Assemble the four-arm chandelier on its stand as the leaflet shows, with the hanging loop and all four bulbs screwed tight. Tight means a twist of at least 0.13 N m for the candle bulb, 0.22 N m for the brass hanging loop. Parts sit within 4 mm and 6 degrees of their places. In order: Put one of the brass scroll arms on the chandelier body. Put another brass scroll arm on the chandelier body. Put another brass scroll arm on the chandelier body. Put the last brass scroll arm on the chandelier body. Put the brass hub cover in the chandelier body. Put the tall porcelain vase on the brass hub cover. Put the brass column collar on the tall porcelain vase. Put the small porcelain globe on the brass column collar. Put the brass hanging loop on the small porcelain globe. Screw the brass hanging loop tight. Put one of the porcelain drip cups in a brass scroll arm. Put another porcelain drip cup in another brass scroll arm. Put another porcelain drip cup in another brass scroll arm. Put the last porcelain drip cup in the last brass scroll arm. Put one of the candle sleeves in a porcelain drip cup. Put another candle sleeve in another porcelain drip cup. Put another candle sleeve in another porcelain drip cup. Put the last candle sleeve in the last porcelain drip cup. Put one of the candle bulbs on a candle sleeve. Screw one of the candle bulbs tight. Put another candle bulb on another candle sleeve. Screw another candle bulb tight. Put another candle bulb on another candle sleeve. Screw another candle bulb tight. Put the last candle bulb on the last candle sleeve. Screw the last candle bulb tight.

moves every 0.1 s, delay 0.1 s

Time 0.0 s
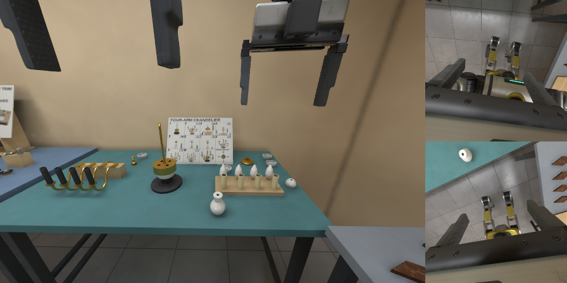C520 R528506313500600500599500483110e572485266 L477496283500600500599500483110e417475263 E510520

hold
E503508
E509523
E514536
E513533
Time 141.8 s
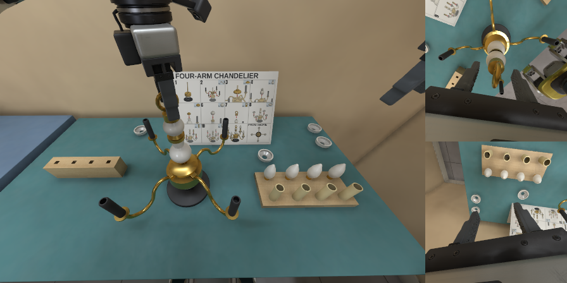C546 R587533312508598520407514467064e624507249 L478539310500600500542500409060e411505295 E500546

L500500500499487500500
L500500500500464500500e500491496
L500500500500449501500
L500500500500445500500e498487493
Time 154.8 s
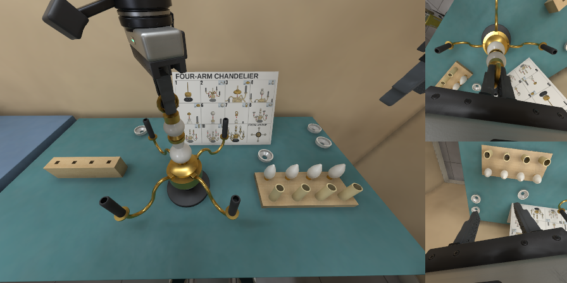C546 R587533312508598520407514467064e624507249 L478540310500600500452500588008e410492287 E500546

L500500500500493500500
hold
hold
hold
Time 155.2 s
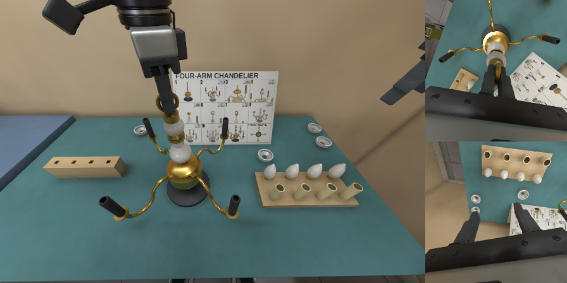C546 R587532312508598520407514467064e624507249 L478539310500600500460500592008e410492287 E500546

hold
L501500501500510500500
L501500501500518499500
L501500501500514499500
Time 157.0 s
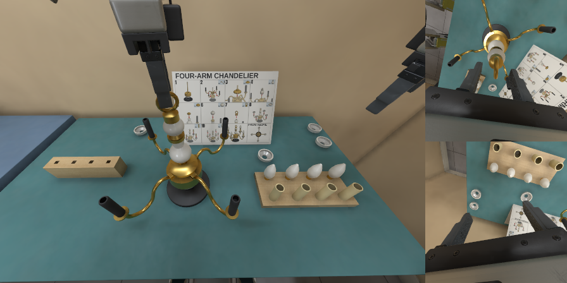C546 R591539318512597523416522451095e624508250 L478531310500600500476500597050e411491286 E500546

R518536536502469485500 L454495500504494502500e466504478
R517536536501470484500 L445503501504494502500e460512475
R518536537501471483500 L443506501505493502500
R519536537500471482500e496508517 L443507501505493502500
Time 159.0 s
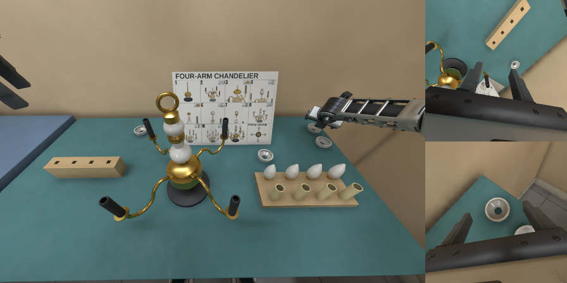C546 R622602381544570557579500439095e607532286 L411533312492598520451479584050e374513252 E500546

R505516507
R506523509
R506524510
R505520508
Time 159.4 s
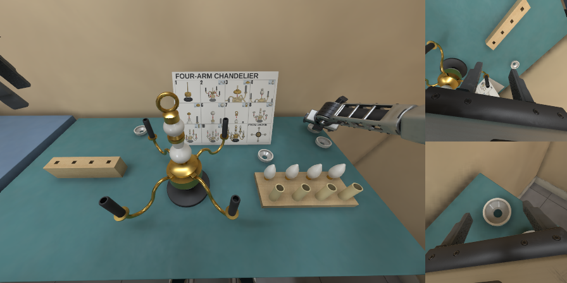C546 R624610384544570556578500438095e603536289 L411533312492598520451479584050e374513252 E500546

R504515506
R502508503
hold
hold
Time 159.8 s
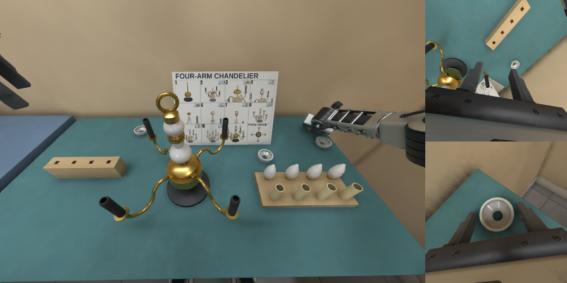C546 R625615386544570556579500438077e598543292 L411533312492598520451479584050e374513252 E500546

R501499500500500500460
R501500500500500500460
R500500500500500500490
R500500500500500500490
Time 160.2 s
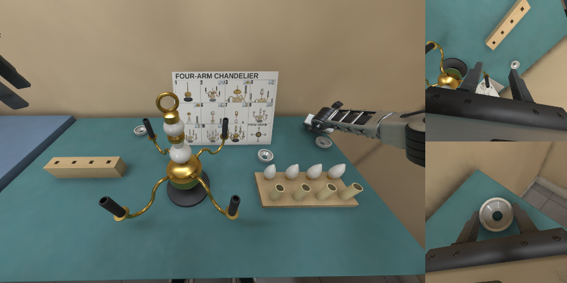C546 R626615386544570556579500438059e598543292 L411533312492598520451479584050e374513252 E500546

R500500500500500500490
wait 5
R499488500
R497475499
R489462496500498500500
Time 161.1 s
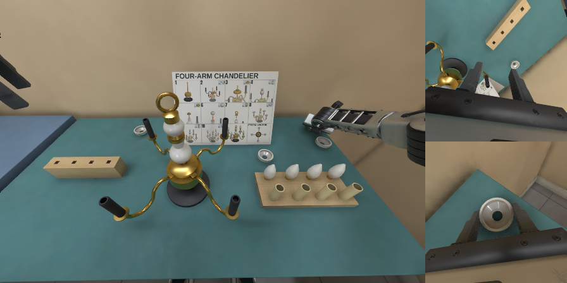C546 R625613386544570556579500438059e599541292 L411533312492598520451479584050e374513252 E500546

R479455493500497500500
R470453490500496500500
R465454488500496500500
R463455487500495500500
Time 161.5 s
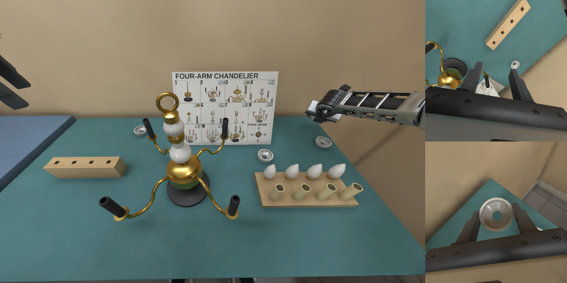C546 R617595383542570558581500442059e607529286 L411533312492598520451479584050e374513252 E500546

R462456487500495500500e507476489
R460459486500495500500e503476492
R458462485499495500500e500480495
R454465484499494500500
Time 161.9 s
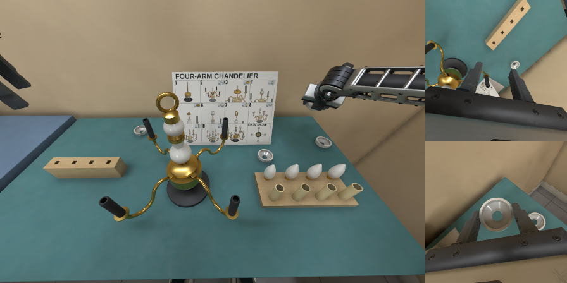C546 R600576377537569562585500448059e611518281 L411533312492598520451479584050e374513252 E500546

R451469483500494500500
R449475483500493500500
R447479482499493500500
R445484481499493500500
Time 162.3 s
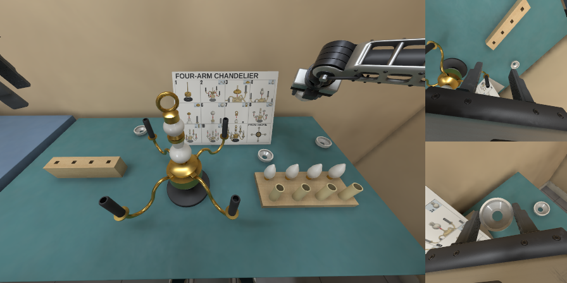C546 R579562370532569565590500456059e609512281 L411532312492598520451479584050e374513252 E500546

R444489480500493500500e482486512
R444494480500493500500e479487514
R443498480500492500500e476490516
R443500481500492500500e473493518
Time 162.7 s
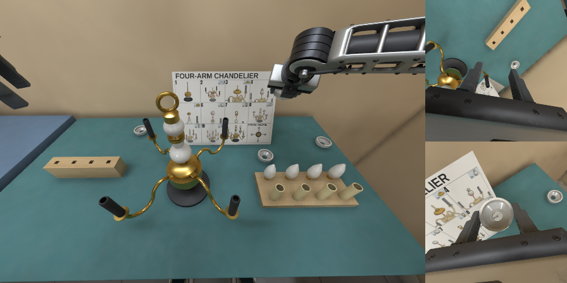C546 R555556361525569568594499466059e601506286 L411532312492598520451479584050e374513252 E500546

R444500480500492500500e470491517
R444503480500493501500
R445504481500493501500
R452507483499493500500
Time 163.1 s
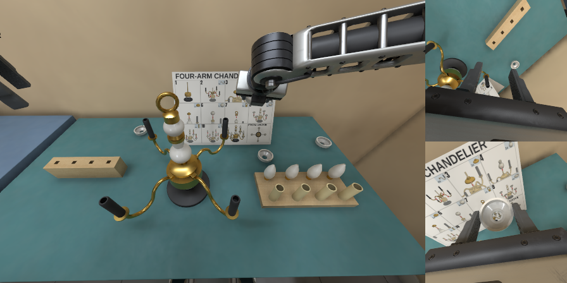C546 R530557352517569570597500477059e588502294 L411533312492598520451479584050e374513252 E500546

R460509485500494500500
R472511490500496500500
R483512494
R493508498
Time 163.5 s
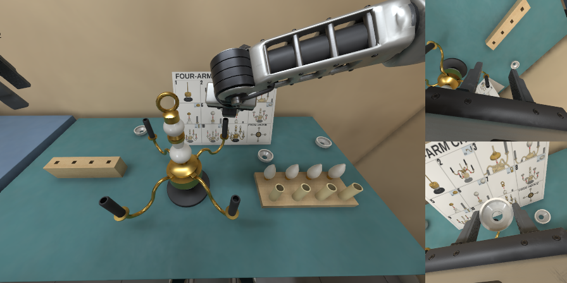C546 R512561346511569571599500485059e575503299 L411533312492598520451479584050e374513252 E500546

hold
R500500500
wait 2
R500502500
R500504500
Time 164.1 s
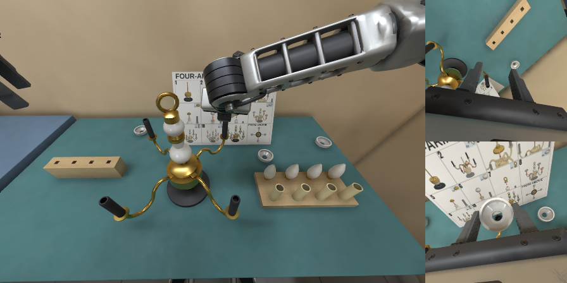C546 R510563345510570571599500486059e573504300 L411533312492598520451479584050e374513252 E500546

R500504499
R500504499
R500505500
R500506500
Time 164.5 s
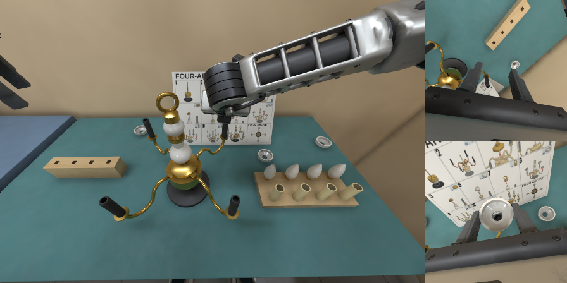C546 R510564345510570571599500486059e573505300 L411533312492598520451479584050e374513252 E500546

R500505500
R500505500
R500505500
R500505500
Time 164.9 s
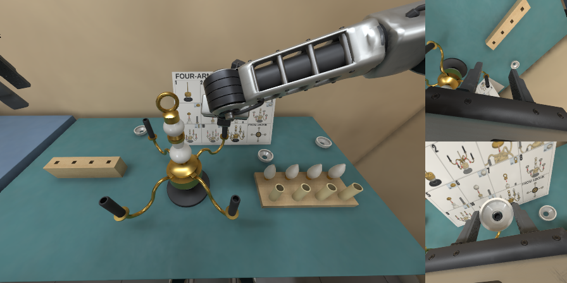C546 R510567345510570571599500486059e573506301 L411533312492598520451479584050e374513252 E500546

hold
hold
hold
R500508500
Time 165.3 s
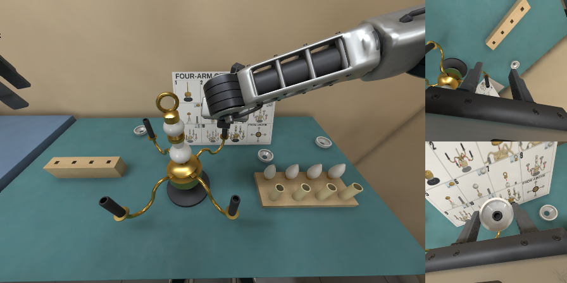C546 R510568345510570571599500486059e572507301 L411533312492598520451479584050e374513252 E500546

R500517500
R500523500
R500525500
R500524500
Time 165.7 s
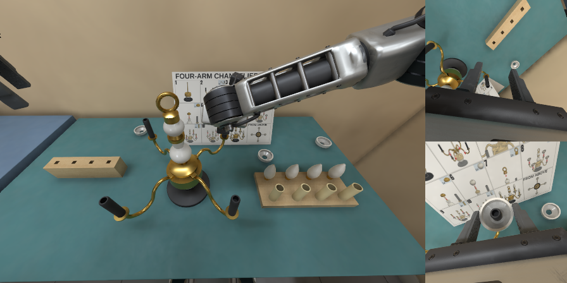C546 R510575345511570571599500486059e571510303 L411533312492598520451479584050e374513252 E500546

R500520500
R500515500500499500500
R500510500500499500517
R500505500
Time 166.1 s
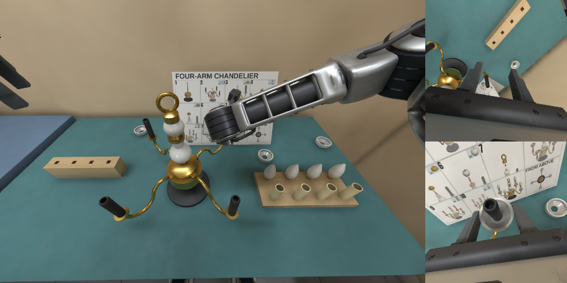C546 R510584345510570571599500486059e570515304 L411533312492598520451479584050e374513252 E500546

hold
hold
hold
hold
R499492492
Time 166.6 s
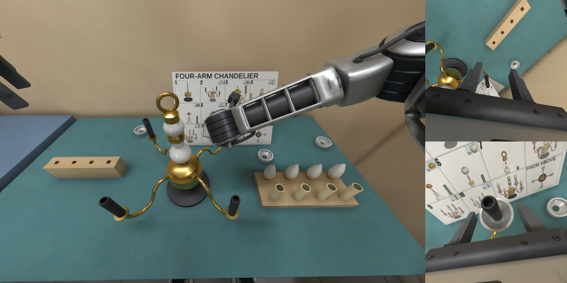C546 R510585345510570571599500487076e570516304 L411533312492598520451479584050e374513252 E500546

R499484485500501500519
R506479480499503501500
R517478478498505501500
R536486483497509501500
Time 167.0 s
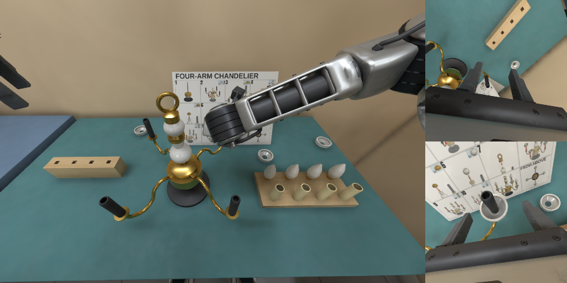C546 R512578338511570570599500484095e571512303 L411533312492598520451479584050e374513252 E500546

R551495489496513502500
R559500493496515502500
R561501493496515501500
R560501493497515501500e541499474
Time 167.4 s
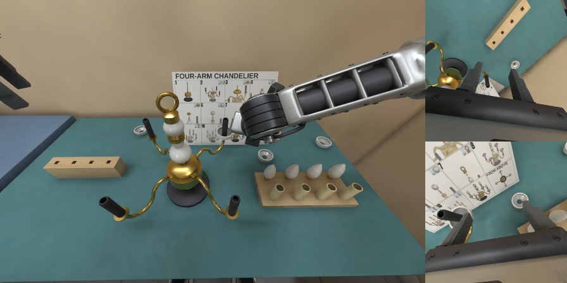C546 R534575333522574563594502465095e587510297 L411533312492598520451479584050e374513252 E500546

R559501493497516500500
R559502495498516500500
R560504498498516500500
R559508503499516499500
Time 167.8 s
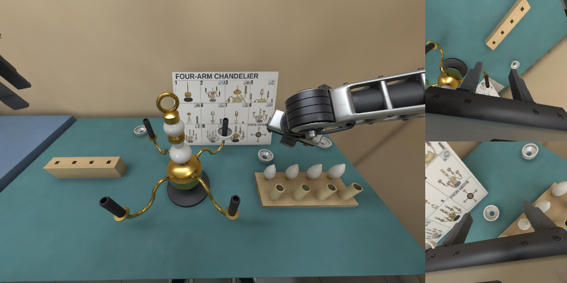C546 R561576330535577553583501444095e606511284 L411533312492598520451479584050e374513252 E500546

R558511507500516498500
R556514512500516498500
R553517517500516498500e508508491
R549520522501515498500e501507500
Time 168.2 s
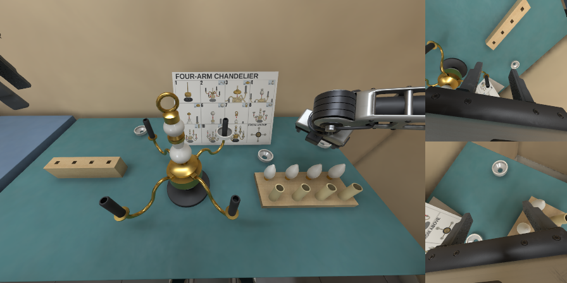C546 R586582335548577542567499426095e616517274 L411533312492598520451479584050e374513252 E500546

R545522526502514497500e498514507
R542525530502512497500e494518513
R538527532502511497500
R533526532503511497500
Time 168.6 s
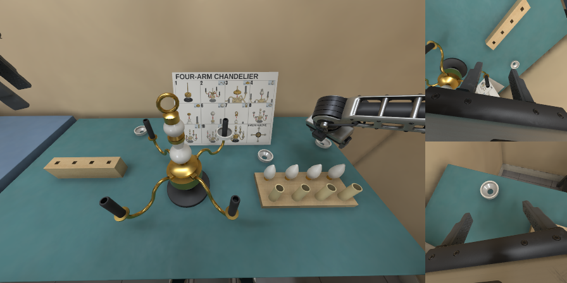C546 R606592347559574532550498413095e616523276 L411533312492598520451479584050e374513252 E500546

R528524530503509497500
R520518523502506498500
R512511515502504499500
R505505508
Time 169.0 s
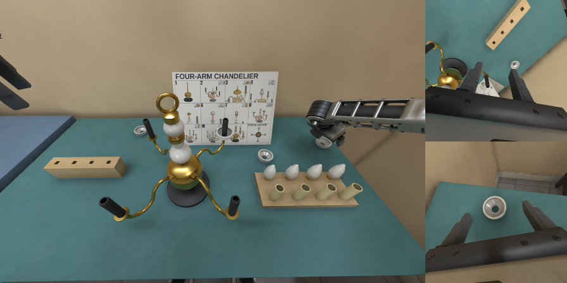C546 R618602357566571526538499408095e609529284 L411533312492598520451479584050e374513252 E500546

R500502503
hold
hold
hold
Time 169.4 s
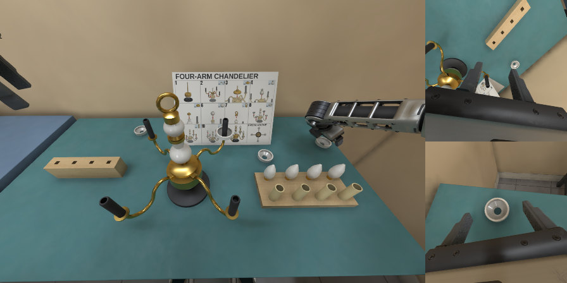C546 R619603359566570527537500407095e608530286 L411533312492598520451479584050e374513252 E500546

hold
R504507502500500500482
R508516504
R510523505500500499500
R510524506
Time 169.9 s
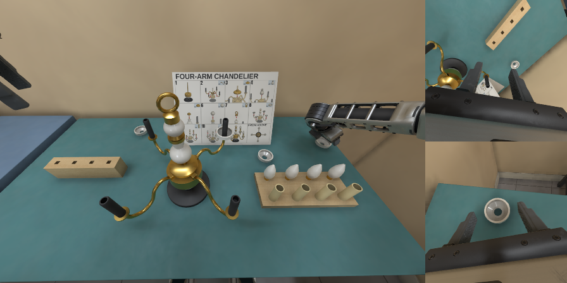C546 R620606360566570527537500407077e607532287 L411533312492598520451479584050e374513252 E500546

R508521505
R507516503
R503508501
R501502500
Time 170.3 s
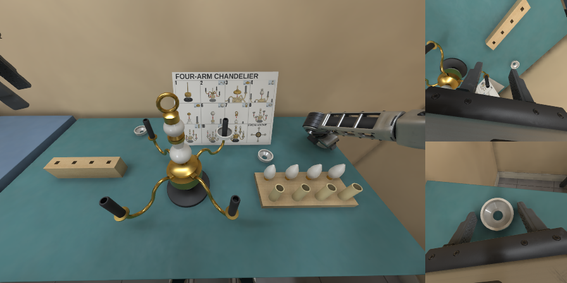C546 R624615362567570527537500407077e604537289 L411533312492598520451479584050e374513252 E500546

hold
R500500500500500500460
R500500500500500500460
R500500500500500500460
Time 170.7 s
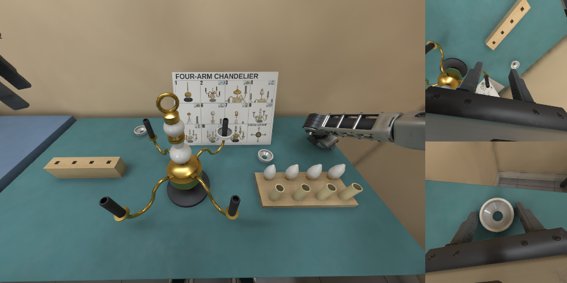C546 R624616362567570527537500407058e603538289 L411533312492598520451479584050e374513252 E500546

R500500500500500500490
R500500500500500500490
R500500500500500500490
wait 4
R500490500
R497479498500502500500
R487470490500507500500
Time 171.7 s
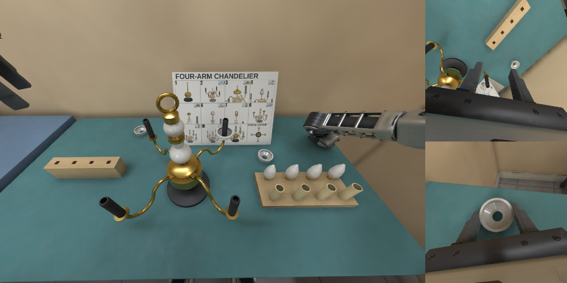C546 R624613362567569527537500407058e604537288 L411533312492598520451479584050e374513252 E500546

R475468481500512500500
R466472474500516500500
R460479469500519500500
R457482467499520500500
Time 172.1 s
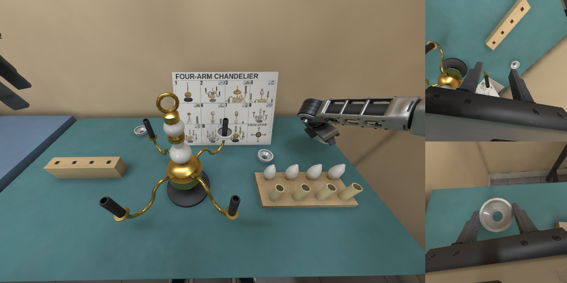C546 R612600353570570514519501402058e605530288 L411533312492598520451479584050e374513252 E500546

R456481467499521500500
R456481467500521500500e483491513
R455481467499521500500e481485513
R455481467499521500500e477479514
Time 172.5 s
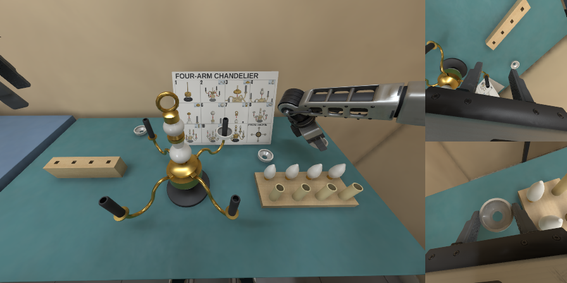C546 R593591338571570492488501401058e600526292 L411532312492598520451479584050e374512252 E500546

R455481466500521500500e475475513
R455481466500522499500e475474510
R455481466499522500500e476477508
R455481466499521500500e479481506
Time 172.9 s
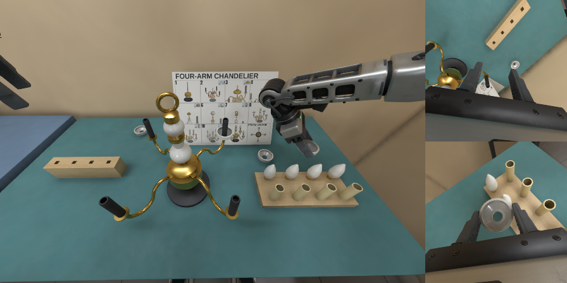C546 R574583323565570470458501409058e590517297 L411533312492598520451479584050e374513252 E500546

R455481467499521500500e480481504
R454481467500522500500e481481502
R454481466500522500500e485485501
R454480466499521500500e487489501
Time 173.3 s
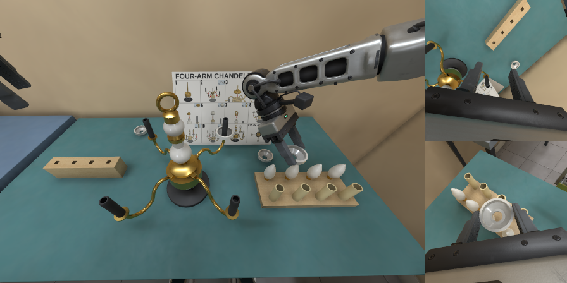C546 R554575309553570451431501427058e581508299 L411533312492598520451479584050e374513252 E500546

R454481467499521501500e490490500
R454481467500522501500
R453480467500522500500
R453481467499521500500
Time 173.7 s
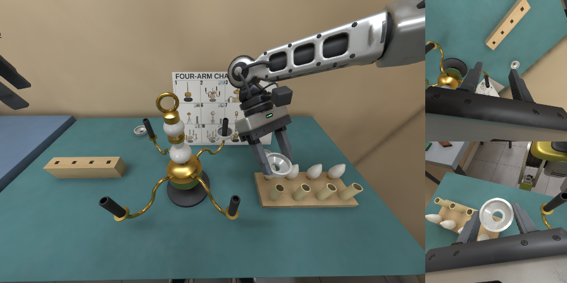C546 R535567294534570437412500452058e577503299 L411533312492598520451479584050e374513252 E500546

R454482467499521500500
R457486469500520500500
R462492473500518501500
R475503483499512501500
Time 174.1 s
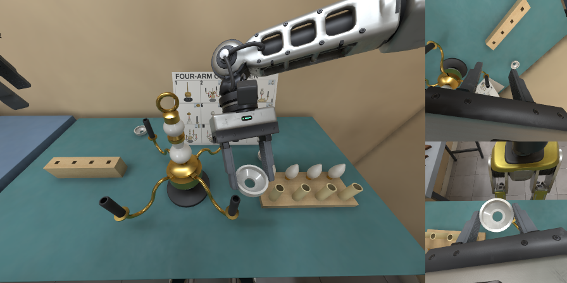C546 R516560280515570430402501480058e573498298 L411533312492598520451479584050e374513252 E500546

R488511493499506500500
R495510498
hold
hold
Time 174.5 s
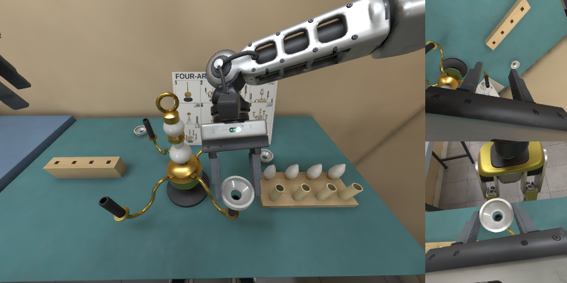C546 R511563277509569428401500488058e571499299 L411533312492598520451479584050e374513252 E500546

hold
R500501500
R501502499
R501503499500500501500
R501504500
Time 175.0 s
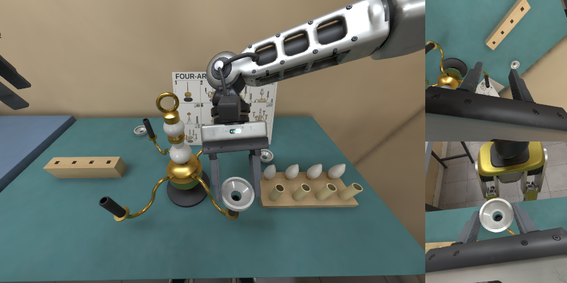C546 R511564277509569429401500488058e571500299 L411533312492598520451479584050e374513252 E500546

R501504500
R500505500
R500505500
R500505500
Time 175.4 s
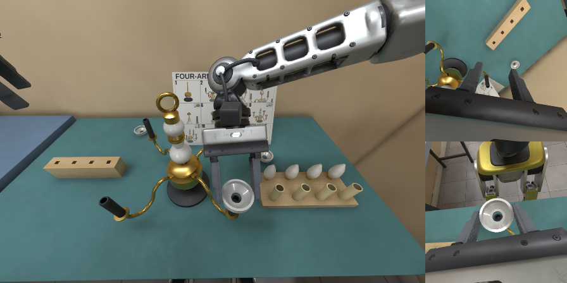C546 R511566277508569429401499488058e572501299 L411533312492598520451479584050e374513252 E500546

R500505500
R499506500
R499504500
R500502500
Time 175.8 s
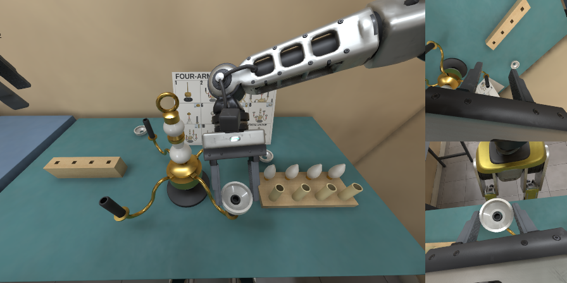C546 R511568277508570429401499488058e571502300 L411533312492598520451479584050e374513252 E500546

hold
hold
hold
R500508500
R500517500
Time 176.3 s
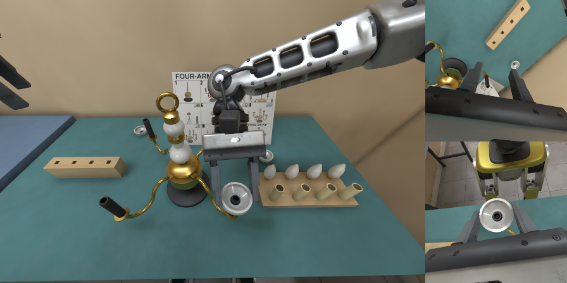C546 R511568277508570429401499488058e571502300 L411533312492598520451479584050e374513252 E500546

R500523500
R500525500
R500523500
R500520500
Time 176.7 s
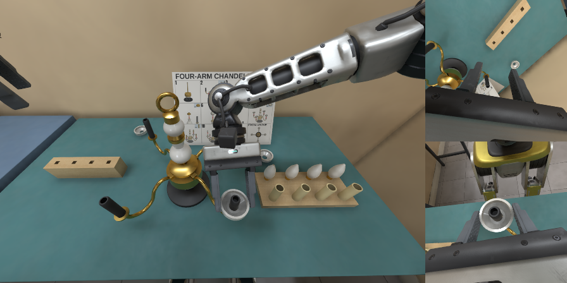C546 R511578277508569428401499488058e570507302 L411533312492598520451479584050e374513252 E500546

R500515500
R500511500501500500517
hold
hold
